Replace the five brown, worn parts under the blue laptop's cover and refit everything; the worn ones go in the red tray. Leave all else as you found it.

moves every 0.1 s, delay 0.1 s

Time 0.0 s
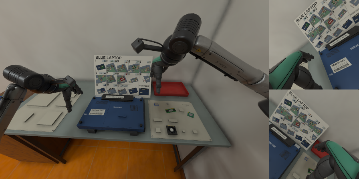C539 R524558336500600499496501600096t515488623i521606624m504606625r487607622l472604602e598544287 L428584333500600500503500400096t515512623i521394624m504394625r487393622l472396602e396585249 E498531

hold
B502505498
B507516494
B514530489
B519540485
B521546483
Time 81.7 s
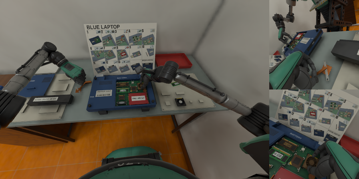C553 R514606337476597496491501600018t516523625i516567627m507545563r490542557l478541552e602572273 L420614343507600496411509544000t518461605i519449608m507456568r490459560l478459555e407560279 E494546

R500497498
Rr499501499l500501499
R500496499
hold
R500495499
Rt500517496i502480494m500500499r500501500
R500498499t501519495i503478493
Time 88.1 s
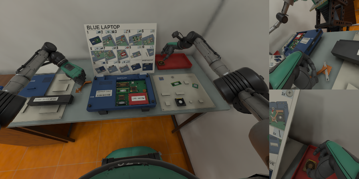C553 R557600400463593494487501599026t515518624i515575625m506544574r490540566l478539560e586558295 L420614343507600496411509544000t517461606i519449608m507456568r490459560l478459555e407560279 E494546

R493488454501489496500t500504500i500495500
R490493447501487496500i500495500
R488495446500488496500t500503500i500495500
R486496447500488496500t500503500i500495500
R482497448500487496500t500504500i500495500
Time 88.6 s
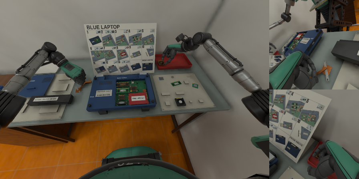C553 R550596371474596490466501594017t515523624i515567626m506544574r490540566l478539560e605561279 L420614343507600496411509544000t517461606i519449608m507456568r490459560l478459555e407560279 E494546

R477497450502484495500t500504500i500495500e520494480 Li500502499
R472498452504480494500t500504500i500495500
R468499454505477493500t500504500i500495500 Lt500498500i500503499
R465500456506477493500t500504500i501494500
R463500458506478493500t500504500i501494500
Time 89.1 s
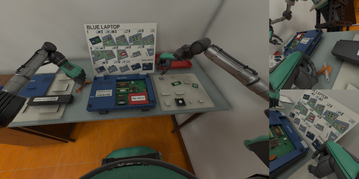C553 R535595346490599492434499575008t515529624i516559626m506544574r490540566l478539560e612560271 L420613343507600496411509544000t517461606i519449608m507456568r490459560l478459555e407560279 E494546

R462501459505478493500t499504500 Li500502498
R464501462505477493500t500504500
R468503466505479493500t500504500
R479512476504487496500t500504500 Lt500499499
R488519486t500504500
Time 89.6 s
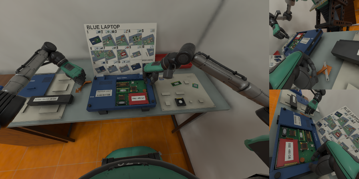C553 R520598331502600499414502550001t515534624i517556626m506544574r490540566l478539560e608563274 L420614343507600496411509544000t517460606i519449608m507456568r490459560l478459555e407560279 E494546

R495515493t500502499i500497499
R499505498t501508498i501491497m500500498r500500498l500501498
Rt500501500i500499500m500499500r500499500l500501500
Rt500506499i500495499m500500499r500500499l501500499
R500501501t500503499i500498499m500500497r500500497l501501497
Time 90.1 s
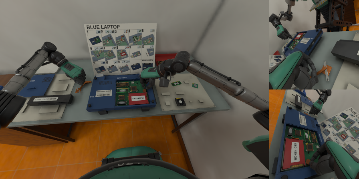C553 R519601329502600499413502550000t515539624i517552625m506543573r490540565l479539559e608564273 L420613343507600496411509544000t517461606i519449607m507456568r490459560l478459555e407560279 E494546

R498506502500503500500t500499501i500503501m500500501r500500501l500500501
R496510503499506500500
R495511502499505500500m500500502r500500502l500500502
R497509502500504499500m500500501l500500501
R499508501
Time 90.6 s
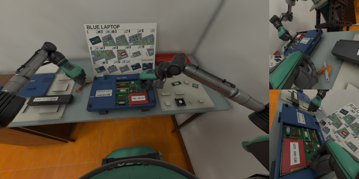C553 R517606330503600498417503556000t515537625i517555626m506543574r490540566l478539559e606567273 L420613343507600496411509544000t517461606i519449607m507456568r490459560l478459555e407560279 E494546

R499506500
R500506500
R500506500500501500500l501500500
R498506502500505500500
R496506504499510500500
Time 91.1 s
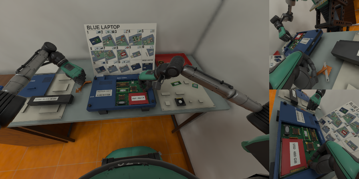C553 R516607331503600499421503561000t515537625i517556626m506543574r490540566l479539560e606567274 L420613343507600496411508544000t517461606i519449607m507456568r490459560l478459555e407560280 E494546

R495505505499513501500t500501499
R495505506500515501500t500502499
R496505507501517500500e493506503 Li501501499
R497505508500518500500
R497505509500518500500
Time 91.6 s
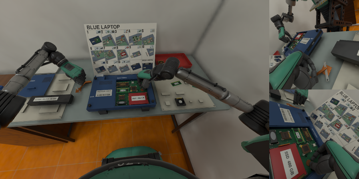C553 R515607334502600498440503580000t515538624i517556626m506543574r490540566l479539560e602570276 L420613343507600496411508544000t517461606i520449608m507456568r490459560l478459555e407560280 E494546

R498505510500518500500t500501500 Li500502499
R498505509500517499500
R499505509500515499500
R499505507500511500500
R500505504501507500500
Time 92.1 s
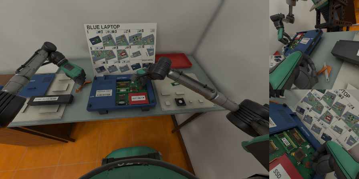C553 R513607339501600498465502594000t515538624i517556626m506543574r490540566l479539560e596574278 L420613343507600496411509544000t517461606i519449608m507456568r490459560l478459555e407560279 E494546

Rt500501501
R501504501500501499500
R501502500t500499501
R500499500
R500495500t500497501
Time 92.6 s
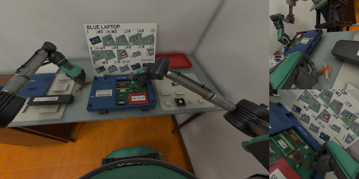C553 R514607339502600498467503594000t515540624i517556626m506543574r490540566l479539560e595575278 L420613343507600496411509544000t517461606i519449608m507456568r490459560l478459555e407560279 E494546

R500490500
R501487499t500499500
R501488499
R500493500
hold
